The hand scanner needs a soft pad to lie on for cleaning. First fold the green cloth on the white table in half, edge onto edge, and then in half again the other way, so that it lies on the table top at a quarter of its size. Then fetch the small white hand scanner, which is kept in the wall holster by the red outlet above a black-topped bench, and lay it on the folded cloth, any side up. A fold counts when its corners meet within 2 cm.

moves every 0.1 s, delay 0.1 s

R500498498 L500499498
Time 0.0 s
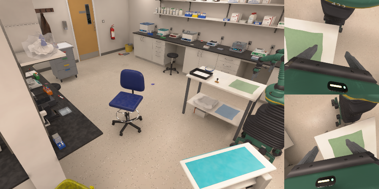C532 R956741793500600500423500436110e966651718 L873751746500600500423500436110e885653674

B499496501
B497487502
B495474504
B492462505
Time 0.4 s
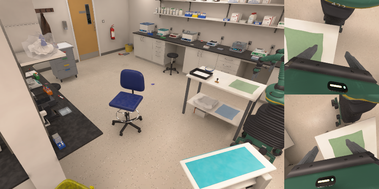C532 R958740794501600500423501436110e971651721 L875751746501600500423501436110e890653676

R509502505 L509498505 B490452507
B488445508
B487441509
B487441509
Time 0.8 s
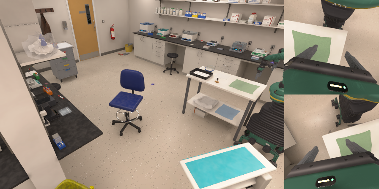C532 R979741808500600500425500434110e991651734 L898751758500600500425500434110e911653687

B488444508
B489449508
B491456507
B493465505
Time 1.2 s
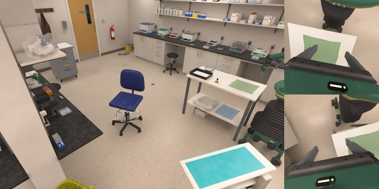C532 R996741819500600500426499432110e999651743 L915751767499600500426499432110e927653695

B495477503
B497490501
hold
hold
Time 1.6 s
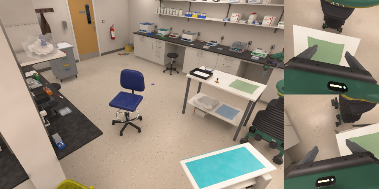C532 R999741823500600499427499432110e999651748 L922751771499600499427499432110e937653699

hold
hold
hold
R498508500500495500495 L501506499500505501495
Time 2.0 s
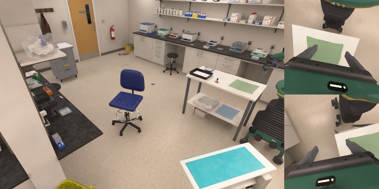C532 R999741822500600500427500432110e999651748 L920751770500600500427500432110e937653699

R489517496500489500489 L495513496500511501489
R481523493501484500500 L490519493500516500500
R478525493501482500493 L488522492500518500493
R478525492501481500500 L489522491500519500500
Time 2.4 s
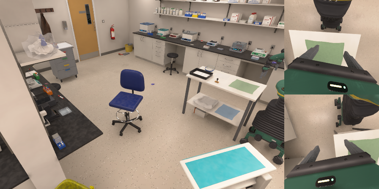C532 R995750821500600500442500418092e999651751 L918759769500600500414499448092e936654702

R480525492501481501494 L490522492500519501494
R481526493501481501500 L491521493501519501500
R481526494501481500494 L491521493501518501494
R481525494501481500500 L491521492500518501500
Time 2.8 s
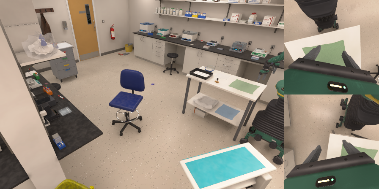C532 R987760818500600501464501407080e999651754 L914767766499600500404499471080e934655704

R481524493501481501494 L491520493500519501494
R481524493501481501500 L491520493500519500500
R481524493501481501494 L491520493500519500494
R481524494501481501500 L491521492501519501500
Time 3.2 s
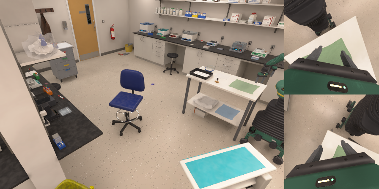C532 R979771816500600502491502400068e999652761 L910776764499600500400499498068e931656707

R481524493501481500494 L491520493501518501494
R481524493501481500500 L491520493500518501500
R481524494501481501494 L490520493500519501494
R481525494501481501500 L491521493500519501500
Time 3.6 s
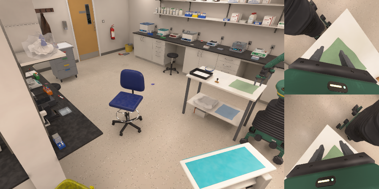C532 R971782814499600502520502402056e999655768 L906786761498600501403497525057e926659711

R481525494501481501494 L491521493500519501494
R480525493501481500500 L491521493501518500500
R480525493501481500493 L491522493501518500493
R479526493501481501500 L490522493500519501500
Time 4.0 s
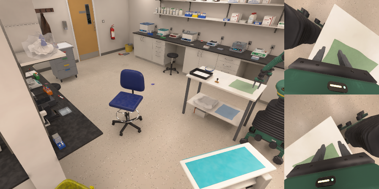C532 R963794812499600502546503411044e993659777 L902795759498600502414497551044e920662715

R480526494501482501496 L490522493500518501496
R483522495501485501500 L492518494501515501500
R488516495501489501500 L495514494501512501500
R493508496500493500500 L497507496
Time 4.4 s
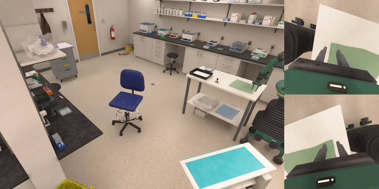C532 R955805810497600502566504425039e985666784 L898805756497600503429496570039e914667719

L500501498500502500500
hold
R501498499501501501500
hold
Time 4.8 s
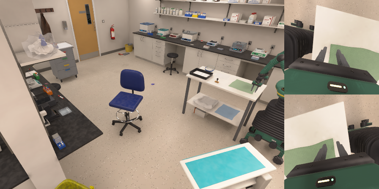C532 R954806809497600502569504428039e983668785 L898806756497600503431496573039e912668720

R501499499
hold
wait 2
R500497499 L500498498
L500497498
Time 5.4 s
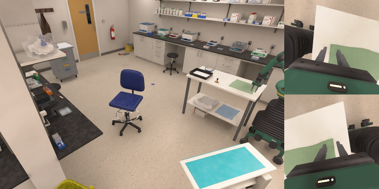C532 R954806809497600503569504427039e983668785 L898806756497600503431496573039e912668720

hold
hold
hold
R504509500 L502510500
R506519501 L503520500
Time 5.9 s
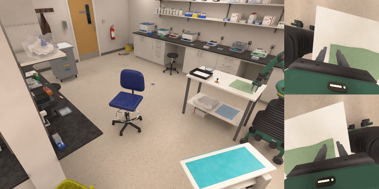C532 R954806809497600503569504427039e983667784 L898805756497600503431496573039e912668719

R505520501 L502521501500501500500
R502515501 L501516500
R501507499 L501508499
hold
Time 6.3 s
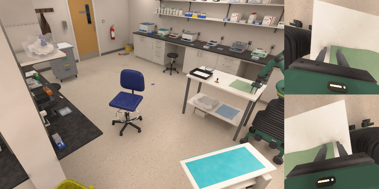C532 R955814810497600503569504427039e979672789 L898814756498600502432497573039e911673725

hold
hold
L500499499
R500500500 L500500499
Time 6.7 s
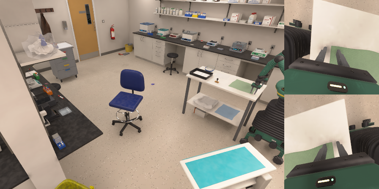C532 R955814809497600503569504427039e979673789 L898814756497600503432496573039e911674726

R500501499 L500501499
R500501499 L501501499
hold
hold
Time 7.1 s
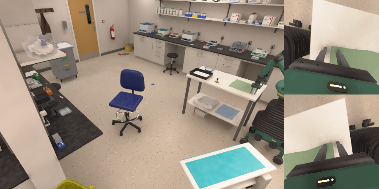C532 R955815809497600503569504427039e978673789 L898815756497600503432496573039e910674726

hold
R501500499 L500500499
R501501499 L500502499
R500501499
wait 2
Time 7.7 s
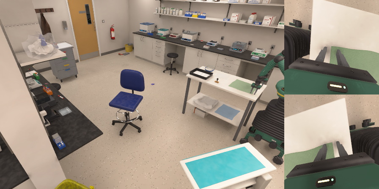C532 R955815809497600503569504427039e978674790 L898815756497600503432496573039e910674727

R499501500500500500494 L499501501500500501494
R498501501500500500487 L498501502500500501487
R497501502 L496501504
R496501504500500500494 L497501503501500500494
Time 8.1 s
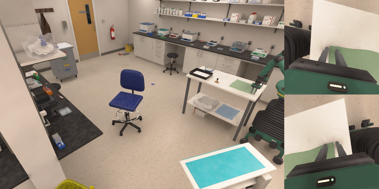C532 R955815809497600503569504427026e978674790 L898815756497600502432496573026e910675727

R496501504 L496501503
R497501503500500500493 L497501502500500500493
R497501503 L497501503
R498501502500500500496 L498501502500500500496
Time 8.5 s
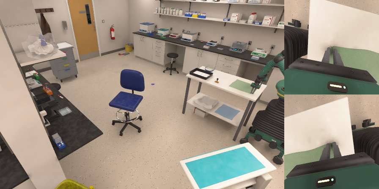C532 R954815811497600503569504427012e978674790 L897815758497600503432496573013e910675727

R497501503 L497501503
R498501503500500500495 L497501502500500500495
R497501503 L497501502
R497501502 L497502502
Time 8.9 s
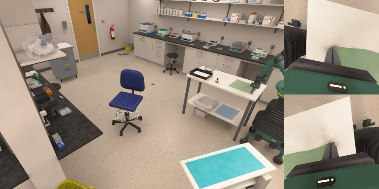C532 R953815812497600503569504427003e977675791 L896815759497600503432496573003e909676727

hold
R499501501
hold
hold
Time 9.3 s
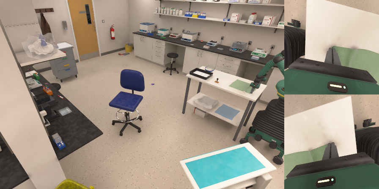C532 R952815813497600503569504427003e977675791 L895815759497600503432496573003e909676727

hold
R502488498 L501488498
R504475494 L503475495
R506465490 L506465490
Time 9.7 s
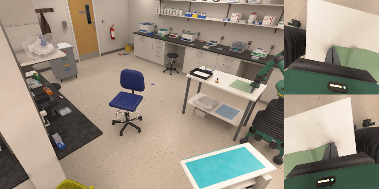C532 R952812813497600503569504427002e978674790 L895812759497600503432496573003e909675726

R510462485 L510462485
R513463480 L514463480499500499500
R515466476499500499500 L516465476
R517468472498500499500 L518467473498500499500
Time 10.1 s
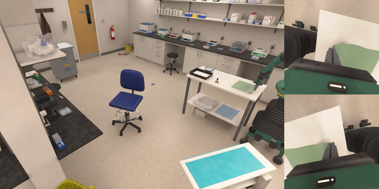C532 R956798806497600503569505427002e988663780 L900797753497600503432496573003e915664714

R518469471498500498500 L518469471498500499500
R517473474 L517474474498500498500
R513479479498500499500 L514479479
R507488488 L508488488
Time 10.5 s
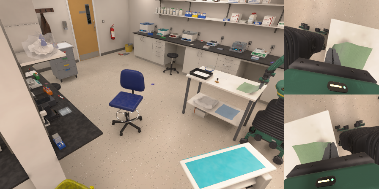C532 R963786795498600502569503427002e998654766 L907786742498600501432498573003e925655700

R502495496 L503495496
R500499500
L500499501499500500500
hold
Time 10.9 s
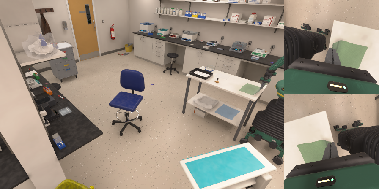C532 R964784793499600500569501427002e999653762 L908784740499600500432499573003e929653696

hold
hold
hold
hold
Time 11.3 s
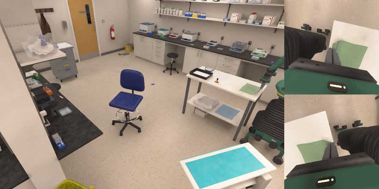C532 R965784793499600501569501427002e999653762 L908784740498600500432499573003e928654697

R489499510 L489499509
R477500520 L476500520
R467501529499500499500 L466502528500499499500
R462503534 L462504533500499499500
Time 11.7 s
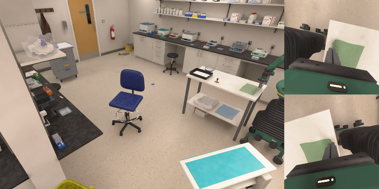C532 R956784801500600500569500427002e996656770 L900784748499600499432500573003e922656702

R463508535 L462508534
R465513534 L465512533
R467518533 L468518532
R470523532 L470523532
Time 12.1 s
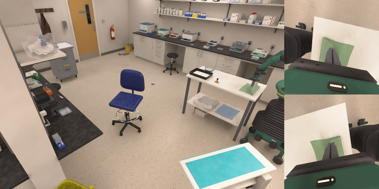C532 R941790815500600499569499427002e985666783 L884790762500600499431501573003e909666713

R473527529 L473527529
R477528524 L477528524
R483525518 L483526518
R489521513 L489521513
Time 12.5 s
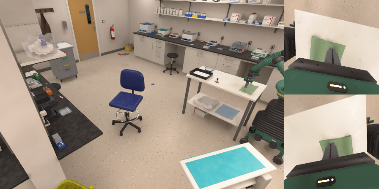C532 R931802826500600499569499427002e976678793 L874802773500600499431501573003e900678723

R495512506 L495511506
R499503501 L499503501
hold
hold
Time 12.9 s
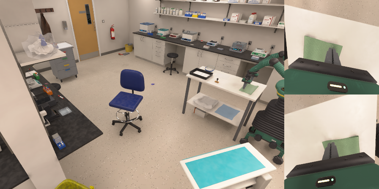C532 R929805828500600500569500427002e974681795 L872805774499600500431500573003e899681725

hold
R496503503 L495503505
R492508507500501500500 L490507510500501500500
R490510508 L487510512
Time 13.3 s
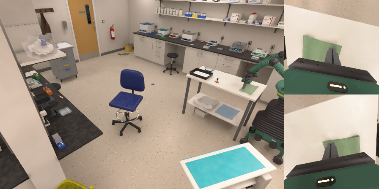C532 R927807829500600500568500427002e972684796 L870807776500600499432500573003e897684726

R491511507500501500500 L487511511500501500500
R494512504 L492512507
R497512502501500500512 L497512502501500500512
R498507503 L498508502
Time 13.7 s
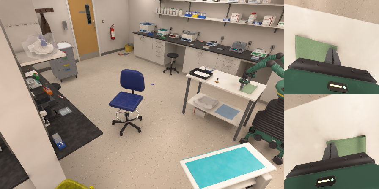C532 R924812832500600499568499426003e970688798 L867812780500600499432501574003e895690729

R497502504500500500521 L495502504500500501526
R495499505 L495499506
R494499506 L495498506
R493499507 L494498507
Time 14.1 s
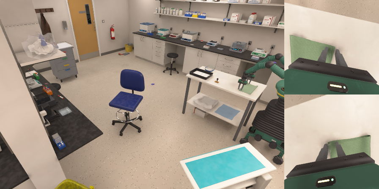C532 R923814834500600499568499426030e969691799 L865813782500600499432500574030e894693730

R493498508 L494499507
R492498509 L494499507
R493500508 L494500506
R495502505 L496502504
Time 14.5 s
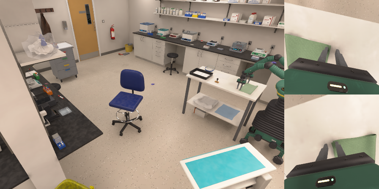C532 R919814837500600499568499426030e967695800 L862813785500600499432500574030e893696731

R499503501 L499503502501500500500
R500501500
R501498499501500501507 L501498498500500500506
R501486499e500492495 L501486498
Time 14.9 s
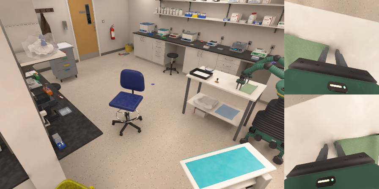C532 R918815838500600499568499426030e966697801 L861815786500600500432500574030e892698732

R502474499500500500506 L501474499500500500510
R502469498 L502469498
R502472498 L502472497
R501482498 L501482498
